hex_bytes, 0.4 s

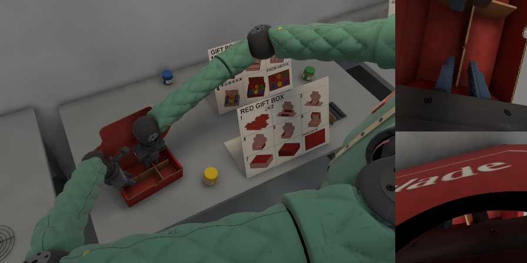R -143 1023 627, 0 100 1, 82 -1 57, 25. L -216 1023 548, 35 90 24, 57 0 -82, 22. Base. Camera 1076, 3 80 61, 100 -4 0

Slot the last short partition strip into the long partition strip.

7DD8395537FD7E4800C9C7FE8115D98037F8801C28800800800
